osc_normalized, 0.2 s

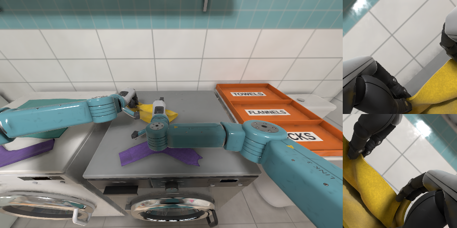R 634 55 46, 65 0 -76, 76 0 65, 53, tips 15 15 124, 21 81 124, 4 86 125. L 657 172 77, 50 -3 -87, -87 4 -50, 0, tips 15 -39 125, 22 -48 125, 3 -46 125. Base. Head 0 40. Camera 208 0 396, 76 0 -65, 0 -100 0

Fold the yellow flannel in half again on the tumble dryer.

[0.000, 0.000, 0.000, 0.000, 0.000, 0.000, -0.13, 0.000, 0.000, 0.000, 0.000, 0.000, 0.000, 0.002, -0.016, -0.004, 0.000, 0.000, 0.000, 0.000, 0.000, 0.000, 1.00, 0.000, 0.000, 0.000, 0.000, 0.000, 0.000, 0.000, 0.000, 0.000, 0.000, 0.000, 0.000, 0.000, 0.000]
